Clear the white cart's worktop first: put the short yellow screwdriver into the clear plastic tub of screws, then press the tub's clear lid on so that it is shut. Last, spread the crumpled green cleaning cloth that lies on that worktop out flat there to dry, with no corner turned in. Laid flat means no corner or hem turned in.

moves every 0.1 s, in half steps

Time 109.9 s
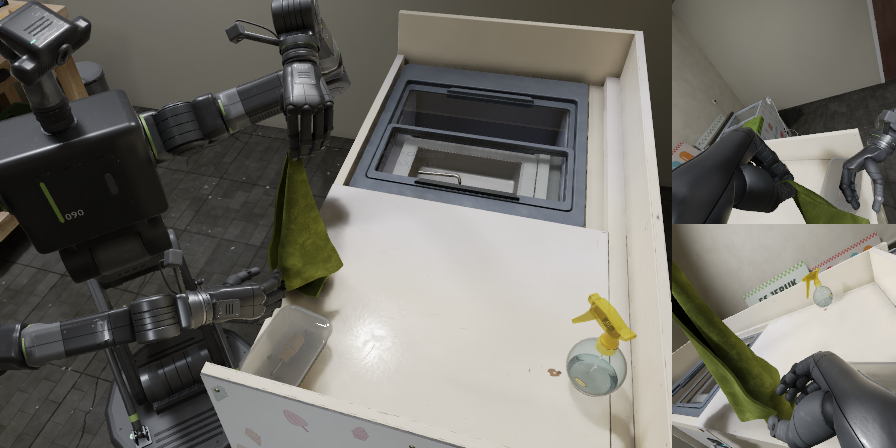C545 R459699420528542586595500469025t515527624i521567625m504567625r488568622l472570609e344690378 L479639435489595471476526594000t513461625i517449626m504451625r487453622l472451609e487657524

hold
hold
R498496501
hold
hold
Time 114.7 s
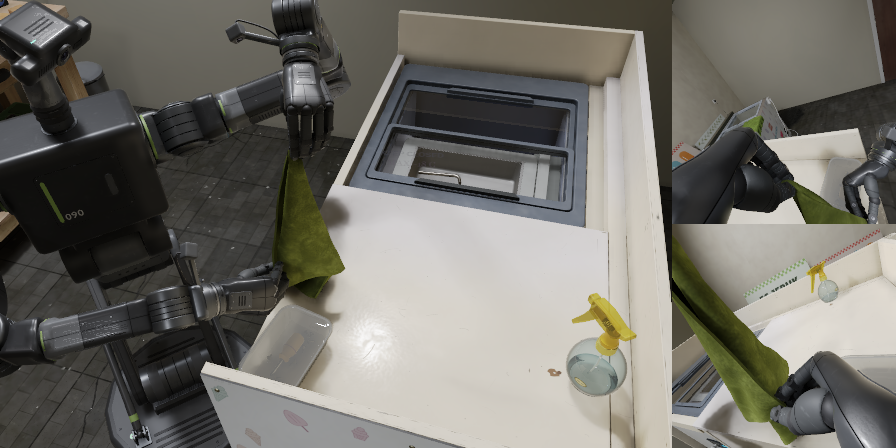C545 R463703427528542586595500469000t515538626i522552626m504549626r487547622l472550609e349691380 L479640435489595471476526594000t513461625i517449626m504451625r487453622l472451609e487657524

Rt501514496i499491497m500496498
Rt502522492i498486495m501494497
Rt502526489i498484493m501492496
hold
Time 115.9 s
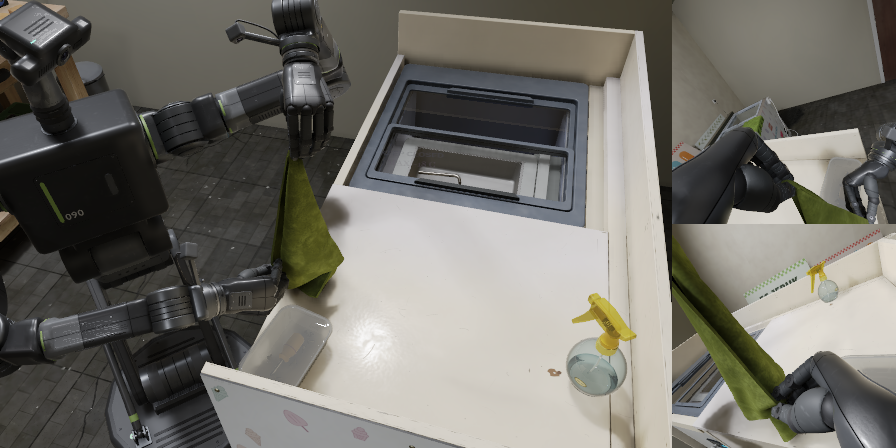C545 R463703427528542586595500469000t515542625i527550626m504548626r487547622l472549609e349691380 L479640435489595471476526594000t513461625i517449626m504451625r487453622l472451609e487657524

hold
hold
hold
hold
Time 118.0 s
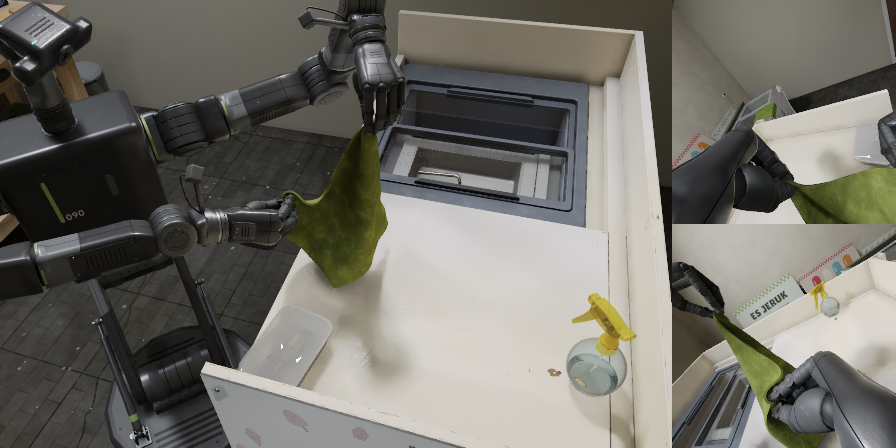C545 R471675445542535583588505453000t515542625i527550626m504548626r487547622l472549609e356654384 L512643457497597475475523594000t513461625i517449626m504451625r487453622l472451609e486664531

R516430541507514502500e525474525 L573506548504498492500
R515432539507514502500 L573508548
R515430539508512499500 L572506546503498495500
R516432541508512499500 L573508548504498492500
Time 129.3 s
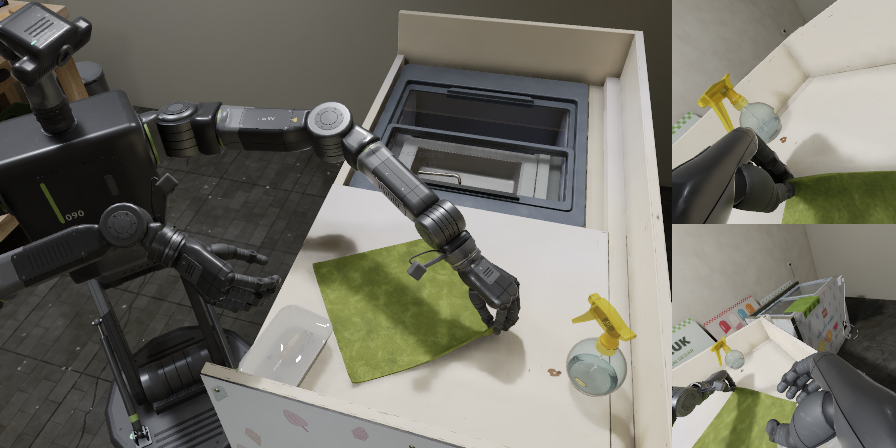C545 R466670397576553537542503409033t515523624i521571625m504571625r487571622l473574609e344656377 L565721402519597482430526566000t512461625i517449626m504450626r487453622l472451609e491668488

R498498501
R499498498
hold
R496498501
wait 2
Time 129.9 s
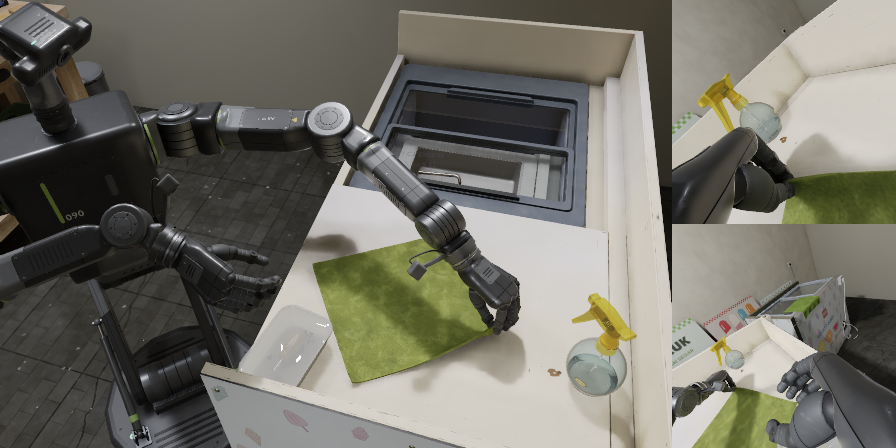C545 R466670397576553538542503409033t515523624i521571625m504571625r487571622l473574609e344657377 L565721402519597482429526566000t512461625i517449626m504450626r487453622l472451609e491668488

Lt505479492i503514495m500504498r500498500l499498500
Lt503495497i503501499m499491500r500491501l497489502
Lt502517499i502479501m500476500r499475501l498476502
Lt500525499i500470500m500472500r500472501l501470500
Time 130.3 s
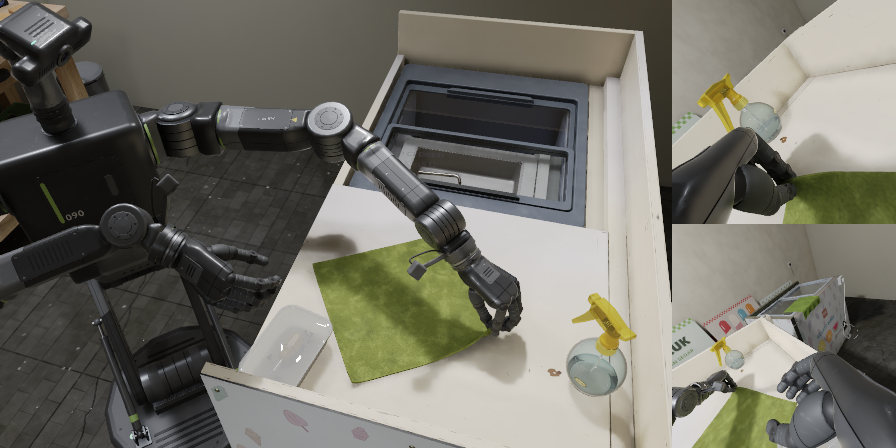C545 R466670397576553537542503409033t515523624i521571625m504571625r487571622l473574609e344657377 L565721402519597482429526566005t514463624i521446627m504441626r487442623l469440611e491668488

Lt501526500i500472498r501482499
Lt500514500i500486498m500490500r501490499l502490498
Lt500504500i499496499r500494499l501496499
hold
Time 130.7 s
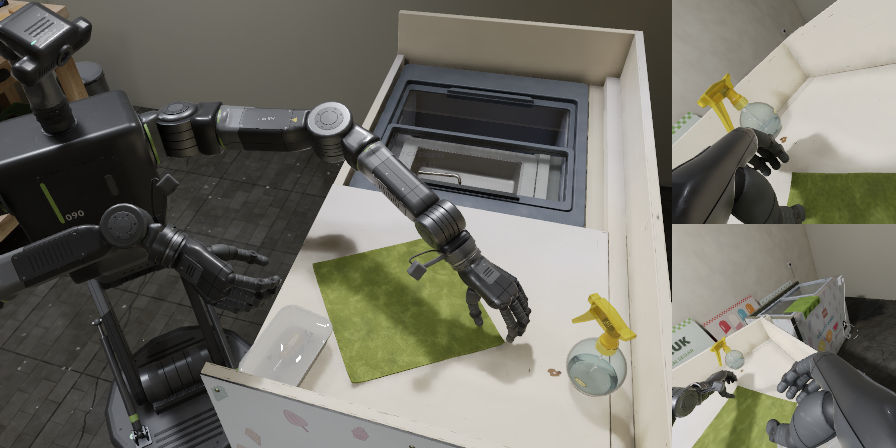C545 R466670397576553537542503409033t515523624i521571625m504571625r487571622l473574609e344657377 L565721402519597482429526566053t515488624i521419625m504420626r488422622l472418610e491668488

hold
hold
L496496499
L496494495
L497492492
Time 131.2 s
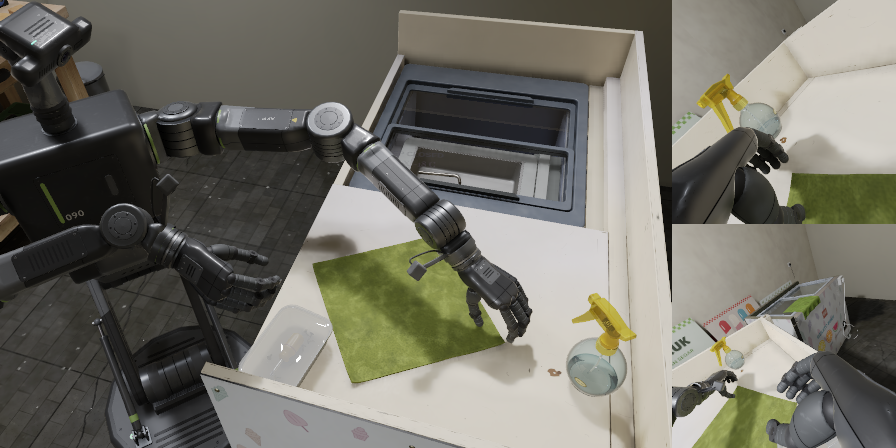C545 R466670397576553537542503409033t515523624i521571625m504571625r487571622l473574609e344657377 L565721402519597482429526566053t515487624i521419625m504420626r487419622l472417610e491668487

L499490492
L497490492
L497488491
L499480490
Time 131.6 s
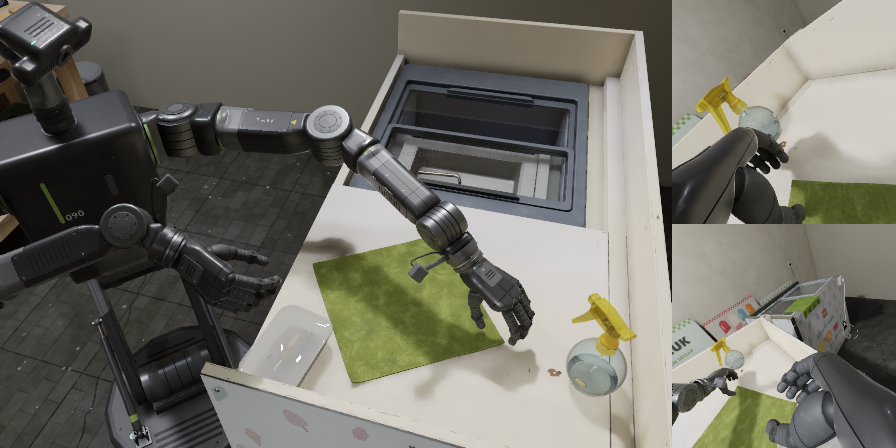C545 R466670397576553537542503409033t515523624i521571625m504571625r487571622l473574609e344657377 L566720400519597483429525566053t515487624i521419625m504420626r487419622l472417610e490668485

L501468485
L501454485
L500444487
L499432496
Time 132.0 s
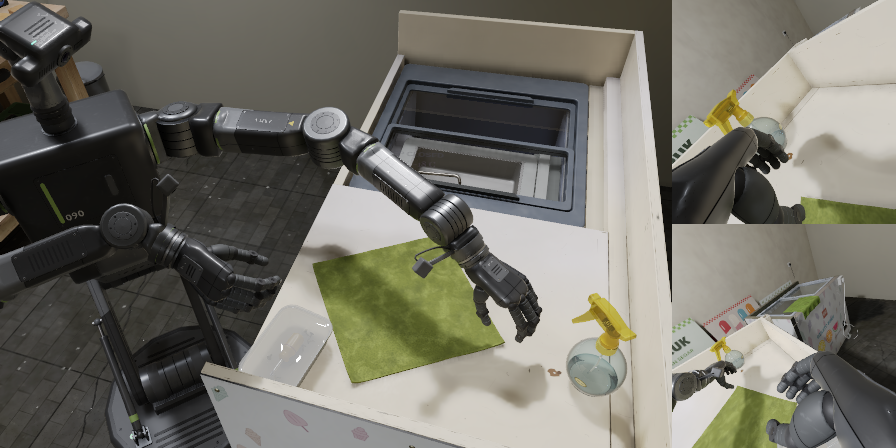C545 R466670397576553537542503409033t515523624i521571625m504571625r487571622l473574609e344656377 L567712397519597483429525566053t515487624i521419625m504420626r487419622l472417610e489666481

L494418506
L488408521e500458525
L478404530e501452542
L466410538500498500500
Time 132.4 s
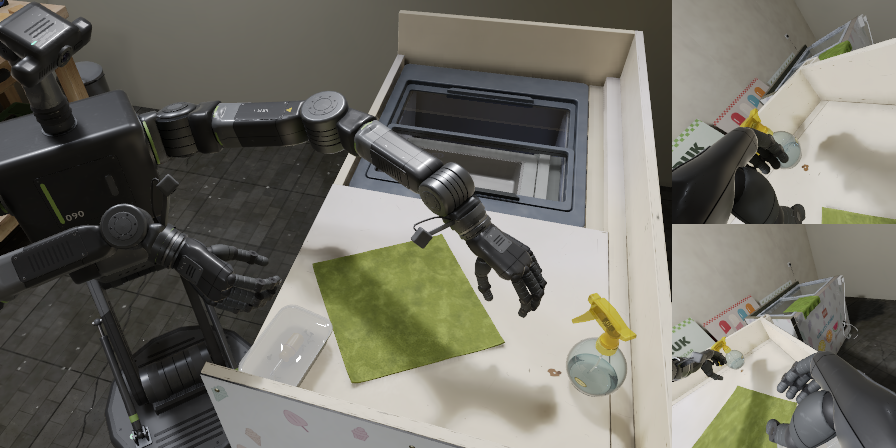C545 R466670397576553538542503409033t515523624i521571625m504571625r487571622l473574609e344657377 L565695400519597482429526566053t515487624i521419625m504419626r487419622l472417610e489658485

L452422547500496500500
L444432554500496500500
L440436555500496500500
L438436556501494502500
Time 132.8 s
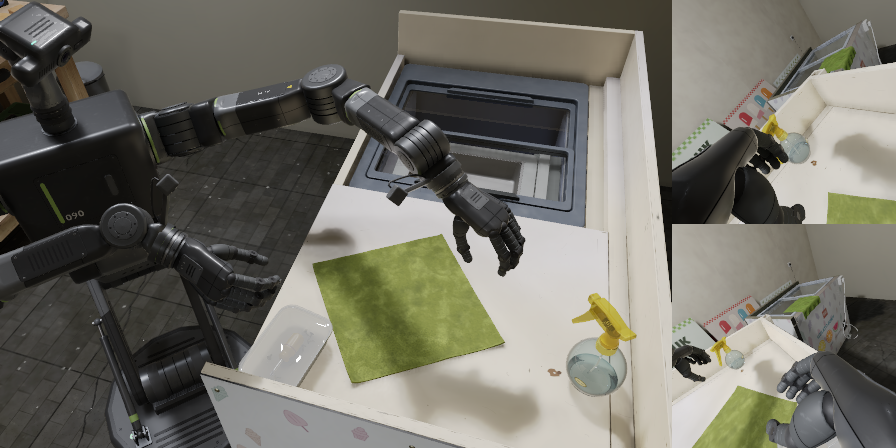C545 R466670397576553538542503409033t515523624i521571625m504571625r487571622l473574609e344657377 L555680410520596482428527564053t515487624i521419625m504419626r487419622l472417609e490653502

L437436557501494502500
L437436557501496502500
L438438554502496499500
L445444550502496499500
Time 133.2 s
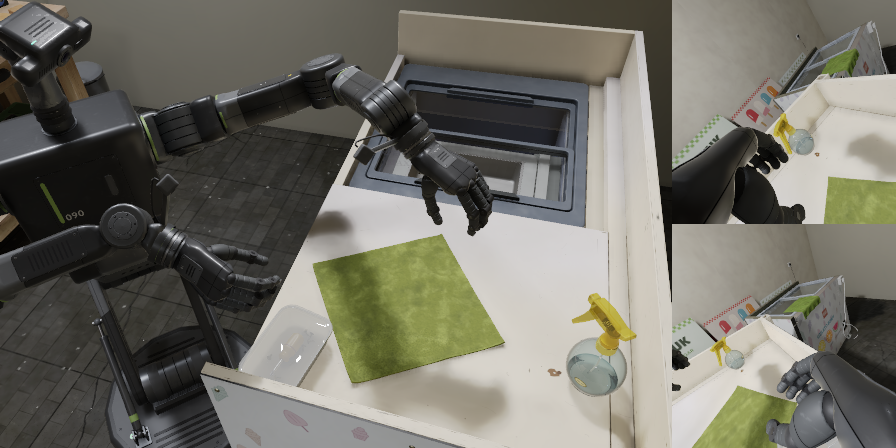C545 R466670397576553538542503409033t515523624i521571625m504571625r487571622l473574609e344657377 L543668421521596483425527561053t515487624i521419625m504419626r487419622l472417609e489654514

L454454540501496502500e494500532
L468468530e495498523
L484482514
hold
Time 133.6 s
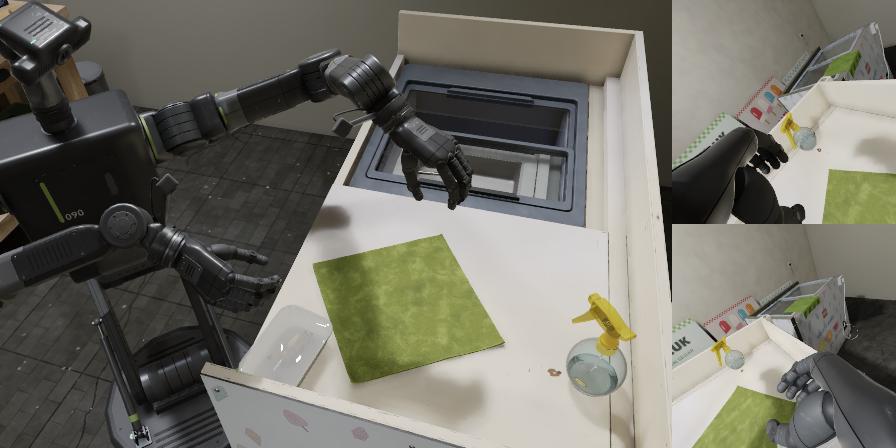C545 R466670397576553537542503409033t515523624i521571625m504571625r487571622l473574609e344656377 L537661428520596483424526559053t515487624i521419625m504419626r487419622l472417609e488654519

hold
L496498499
hold
hold
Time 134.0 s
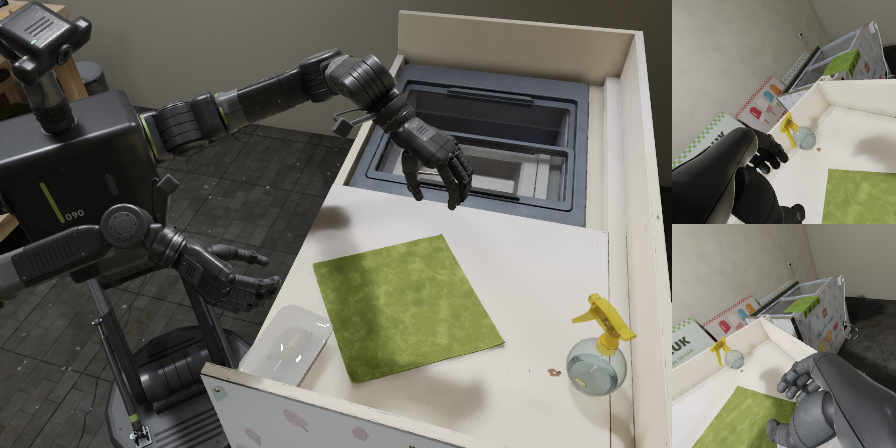C545 R466670397576553538542503409033t515523624i521571625m504571625r487571622l473574609e344657377 L537661427520597484424526560053t515487624i521419625m504419626r487419622l472417609e488654519

hold
hold
hold
hold
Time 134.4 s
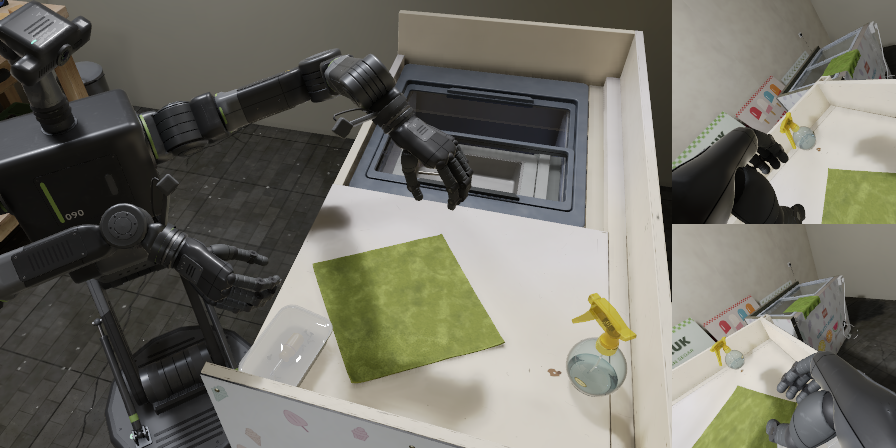C545 R466670397576553538542503409033t515523624i521571625m504571625r487571622l473574609e344657377 L536661427520597484424526560053t515487624i521419625m504419626r487419622l472417609e488654519

hold
hold
hold
hold
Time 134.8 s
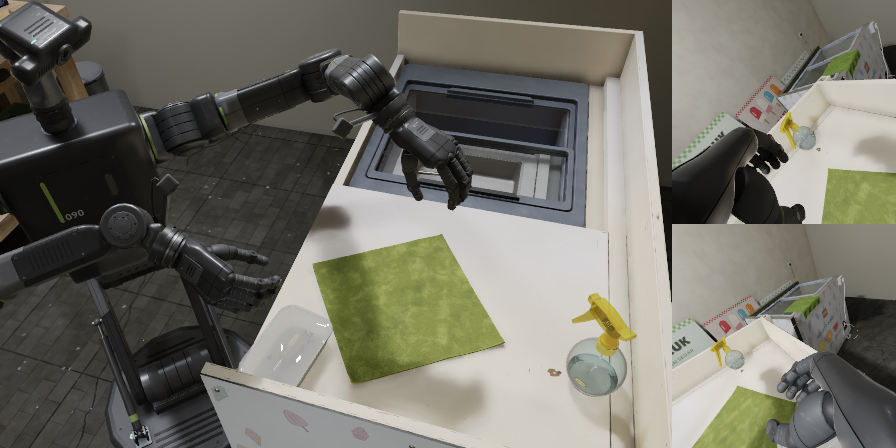C545 R466670397576553537542503409033t515523624i521571625m504571625r487571622l473574609e344656377 L536661427520597484424526560053t515487624i521419625m504419626r487419622l472417609e488654519

done
